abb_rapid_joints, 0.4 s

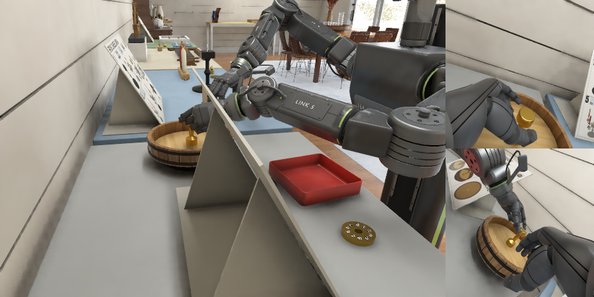R joints -47 138 44 116 59 -18 63, 549 -89 107, 27 21 -94, 74 58 34, 44, tips 13 11 105, 18 67 106, 4 67 105, -11 68 102, -23 70 92. L joints 83 35 -82 96 38 -42 123, 653 5 112, 29 -82 -50, -94 -34 0, 32, tips 13 -8 104, 13 -69 105, 5 -37 63, -8 -34 55, -18 -33 50. Torso joints 539. Base. Camera 758 753 366, -22 -89 -41, -97 23 1
T_ROB_R: MoveAbsJ [-46.9,137.8,44.4,115.8,58.7,-18.4,63.4], vmax, fine, tool0;
T_ROB_R: g_MoveTo 43.7;
T_ROB_R: Set_thumb [12.5,10.9,104.9];
T_ROB_R: Set_index [18.0,67.3,105.7];
T_ROB_R: Set_middle [3.7,67.1,105.4];
T_ROB_R: Set_ring [-10.5,67.6,102.3];
T_ROB_R: Set_little [-23.0,70.0,91.8];
T_ROB_L: MoveAbsJ [83.2,34.5,-82.1,95.9,38.3,-41.6,122.8], vmax, fine, tool0;
T_ROB_L: g_MoveTo 32.4;
T_ROB_L: Set_thumb [12.7,-7.8,104.4];
T_ROB_L: Set_index [12.9,-69.1,105.3];
T_ROB_L: Set_middle [5.0,-36.6,62.8];
T_ROB_L: Set_ring [-8.3,-33.8,55.1];
T_ROB_L: Set_little [-17.9,-33.0,49.9];
Set_torso [539.3];
Set_base [0.0,0.0,0.0];

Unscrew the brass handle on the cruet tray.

T_ROB_R: g_MoveTo 43.9;
T_ROB_R: Set_thumb [11.9,11.0,104.5];
T_ROB_R: Set_index [18.0,67.7,105.2];
T_ROB_R: Set_middle [3.7,67.7,105.1];
T_ROB_R: Set_ring [-10.5,67.1,102.3];
T_ROB_R: Set_little [-23.0,69.9,91.8];
T_ROB_L: MoveAbsJ [82.0,33.0,-82.0,94.7,36.6,-41.5,123.5], vmax, fine, tool0;
T_ROB_L: g_MoveTo 29.7;
T_ROB_L: Set_thumb [12.7,-9.8,104.4];
T_ROB_L: Set_index [12.8,-68.1,105.3];
T_ROB_L: Set_middle [5.0,-36.6,61.8];
T_ROB_L: Set_ring [-8.3,-33.8,56.1];
T_ROB_L: Set_little [-17.9,-33.0,50.8];
Set_base [-0.1,-0.1,0.0];
